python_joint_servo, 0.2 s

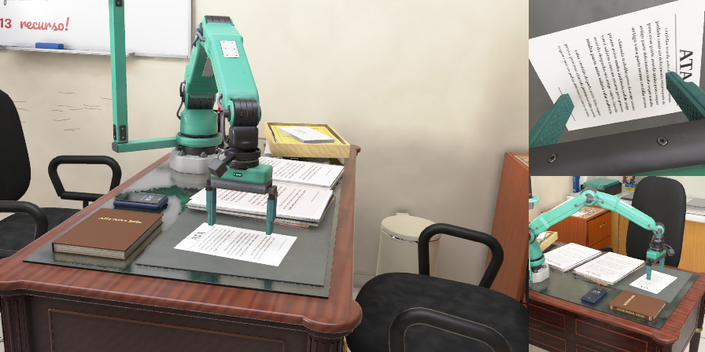R joints 21 53 66 61 32, 561 -211 45, 0 0 -100, -79 -61 0, 110. Camera 1385 -753 428, -78 56 -28, 58 82 4
arm.servo_j([0.359, 0.919, 1.153, 1.072, 0.552])
arm.gripper.move(0.110)

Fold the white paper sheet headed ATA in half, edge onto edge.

arm.servo_j([0.361, 0.947, 1.183, 1.013, 0.553])
